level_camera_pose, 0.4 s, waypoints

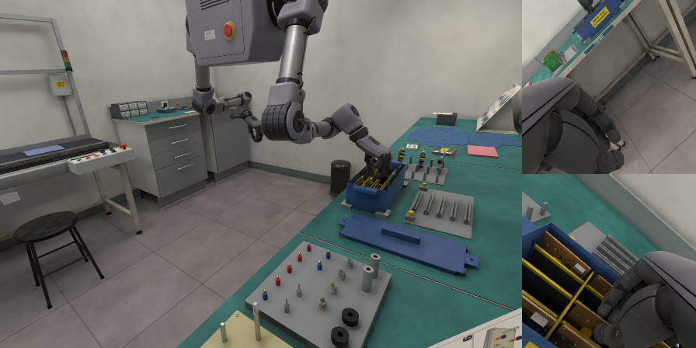R 378 346 836, 2 100 -1, 82 -2 -57, 7, tips 15 36 124, 21 58 125, 5 57 125, -11 41 61, -27 38 56. L -47 355 1458, 10 99 -3, -69 9 72, 8, tips 15 -35 124, 21 -58 125, 5 -58 125, -11 -40 66, -27 -38 59. Base. Camera 427, -2 36 93, 100 6 0
R594587459502600499582498443007t500500500i500500500m500500500r500500500l500500500 L488589615510599497431509572008t500500500i500500500m500500500r500500500l500500500 B500500500

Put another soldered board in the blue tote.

R594586459502600499582498443008i500501500r500499504l500500502 L488589615510599497431509572007l499500500
